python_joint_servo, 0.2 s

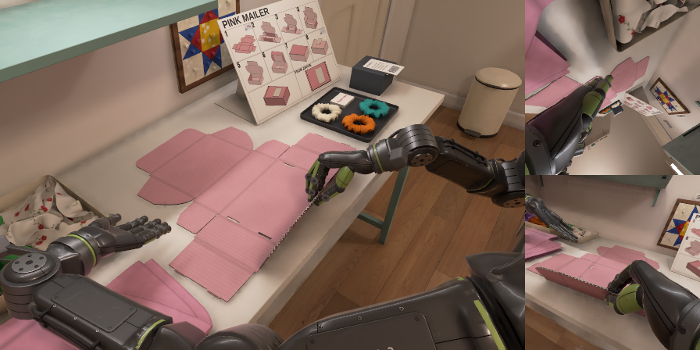R joints 14 19 -39 125 10 -61 50, 429 17 55, 19 53 -83, 95 13 30, 0, tips 15 37 124, 21 50 125, 4 51 125, -13 51 122, -27 50 110. L joints 55 41 -35 40 126 -83 89, 621 301 159, 31 -87 37, -13 35 93, 29, tips 55 -104 74, 27 -143 97, 4 -153 102, -17 -145 97, -39 -121 88. Torso joints 340. Base. Camera 135 528 596, 50 -58 -64, -76 -65 0
right.servo_j([0.239, 0.339, -0.682, 2.175, 0.182, -1.070, 0.867])
right.gripper.move(0.000)
right.move_thumb(0.015, 0.037, 0.124)
right.move_index(0.021, 0.050, 0.125)
right.move_middle(0.004, 0.051, 0.125)
right.move_ring(-0.013, 0.051, 0.122)
right.move_little(-0.027, 0.050, 0.110)
left.servo_j([0.960, 0.717, -0.608, 0.692, 2.203, -1.456, 1.557])
left.gripper.move(0.029)
left.move_thumb(0.055, -0.104, 0.074)
left.move_index(0.027, -0.143, 0.097)
left.move_middle(0.004, -0.153, 0.102)
left.move_ring(-0.017, -0.145, 0.097)
left.move_little(-0.039, -0.121, 0.088)
torso.move(0.340)
base.move(0.000, 0.000, 0.000)

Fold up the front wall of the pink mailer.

right.servo_j([0.307, 0.318, -0.665, 2.185, 0.249, -1.179, 0.874])
right.move_thumb(0.017, 0.056, 0.116)
right.move_index(0.020, 0.040, 0.121)
right.move_middle(0.004, 0.047, 0.123)
right.move_ring(-0.012, 0.049, 0.121)
right.move_little(-0.027, 0.049, 0.110)
left.gripper.move(0.030)
left.move_thumb(0.056, -0.103, 0.075)
left.move_index(0.027, -0.144, 0.097)
left.move_middle(0.004, -0.154, 0.102)
left.move_little(-0.040, -0.123, 0.085)
